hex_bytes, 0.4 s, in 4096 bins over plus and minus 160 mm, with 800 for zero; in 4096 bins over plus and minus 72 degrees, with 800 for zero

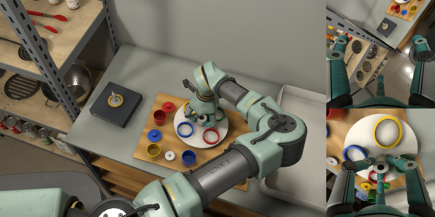R 112 872 483, 0 100 0, 99 0 16, 30, tips 0 -22 146, 20 11 146, -20 12 146. L -460 521 381, 48 73 48, 64 8 -76, 142, tips 0 82 147, 71 -41 147, -71 -41 147. Base. Camera 1784, -2 86 52, 100 3 0

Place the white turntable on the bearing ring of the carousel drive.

99547E5AC80A803A77E4F8008008008008008008008008008028057FF800800800000800800800800800800800800800800800800
